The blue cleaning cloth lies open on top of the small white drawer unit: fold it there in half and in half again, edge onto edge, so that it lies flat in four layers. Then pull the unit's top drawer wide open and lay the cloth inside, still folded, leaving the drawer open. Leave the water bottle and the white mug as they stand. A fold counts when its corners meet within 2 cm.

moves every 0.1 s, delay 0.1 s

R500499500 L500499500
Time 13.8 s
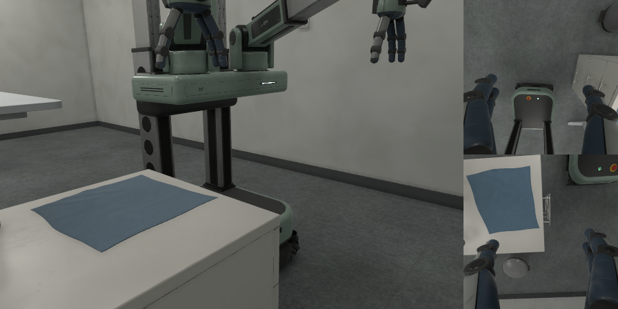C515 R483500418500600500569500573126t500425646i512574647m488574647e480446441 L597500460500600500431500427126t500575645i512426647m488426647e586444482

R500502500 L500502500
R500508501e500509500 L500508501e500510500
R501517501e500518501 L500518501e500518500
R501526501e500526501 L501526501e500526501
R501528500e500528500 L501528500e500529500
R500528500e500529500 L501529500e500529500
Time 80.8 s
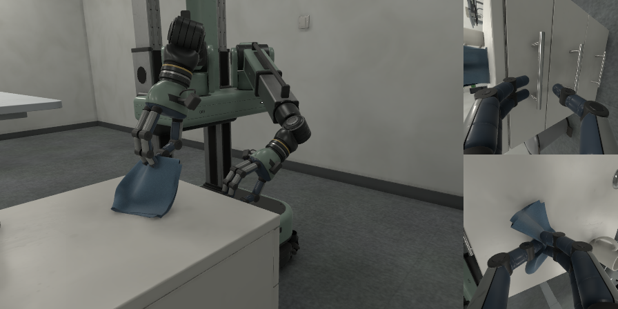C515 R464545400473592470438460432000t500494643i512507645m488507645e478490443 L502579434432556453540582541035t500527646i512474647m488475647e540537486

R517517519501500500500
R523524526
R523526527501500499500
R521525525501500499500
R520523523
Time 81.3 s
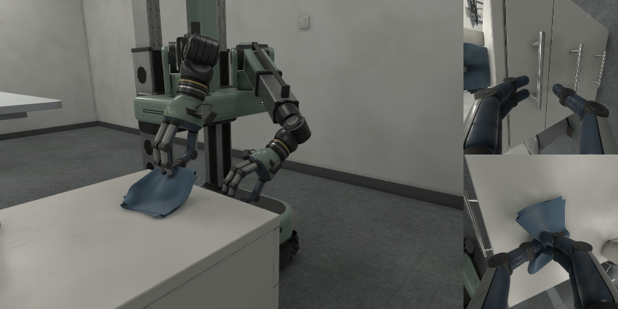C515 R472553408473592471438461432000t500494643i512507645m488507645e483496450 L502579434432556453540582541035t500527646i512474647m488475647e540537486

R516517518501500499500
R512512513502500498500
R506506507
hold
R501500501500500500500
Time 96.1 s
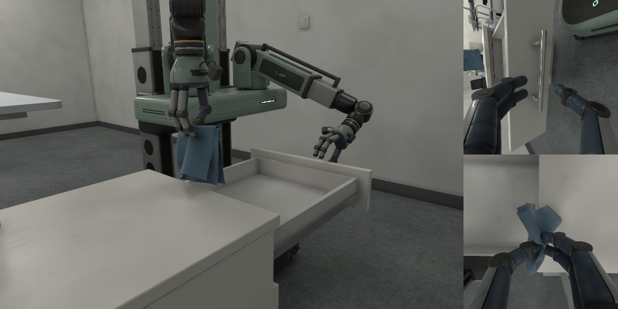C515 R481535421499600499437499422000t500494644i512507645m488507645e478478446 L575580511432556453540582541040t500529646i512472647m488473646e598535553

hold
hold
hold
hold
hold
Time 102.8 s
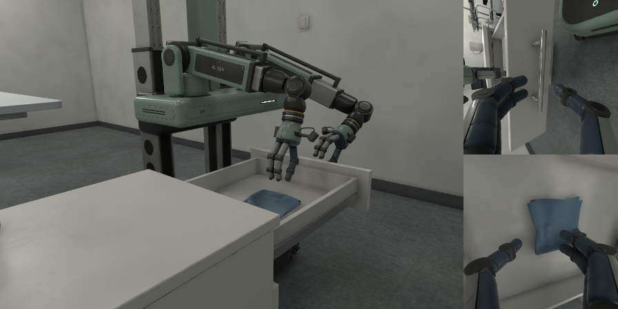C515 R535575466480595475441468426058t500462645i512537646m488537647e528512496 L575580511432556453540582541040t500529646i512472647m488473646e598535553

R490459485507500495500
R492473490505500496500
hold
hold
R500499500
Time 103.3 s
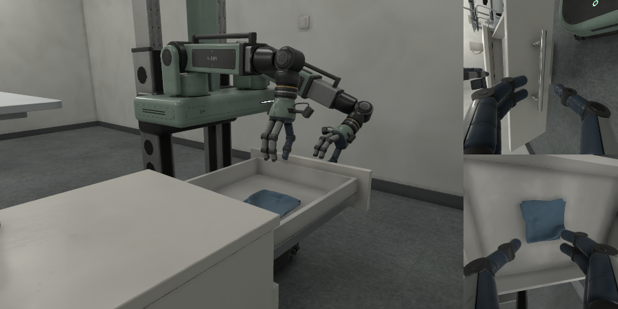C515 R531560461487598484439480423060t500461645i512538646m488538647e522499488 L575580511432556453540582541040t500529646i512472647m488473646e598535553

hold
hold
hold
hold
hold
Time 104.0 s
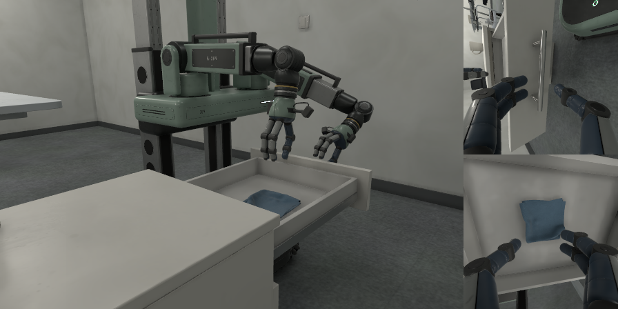C515 R531560461487598484439480423060t500461645i512538646m488538647e522499488 L575580511432556453540582541040t500529646i512472647m488473646e598535553

done
